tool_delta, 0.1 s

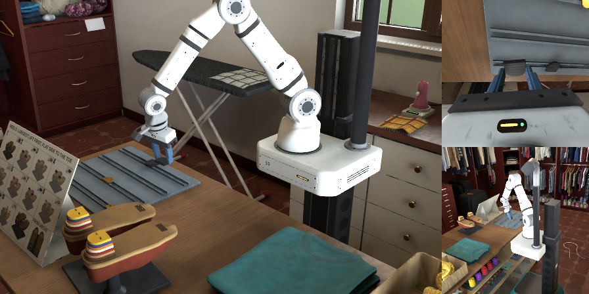R -203 693 1485, 7 97 25, -81 -9 58, 43. Base. Camera 806, -1 41 91, 100 2 0

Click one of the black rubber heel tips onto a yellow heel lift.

R536483464493507490490 B500500500
